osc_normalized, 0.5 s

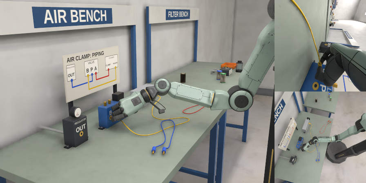R 234 687 46, 48 67 -56, -79 61 5, 2, tips 22 39 129, 25 68 131, 8 54 75, -13 52 67. Base. Camera -975 743 500, 96 -13 -26, -14 -99 -2

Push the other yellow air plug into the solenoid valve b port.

[0.030, 0.037, -0.002, 0.000, 0.000, 0.000, 1.00, 0.000, 0.000, 0.000, 0.000, 0.000, 0.000, 0.000, 0.000, 0.000, 0.000, 0.000, 0.000, 0.000, 0.000, 0.000]
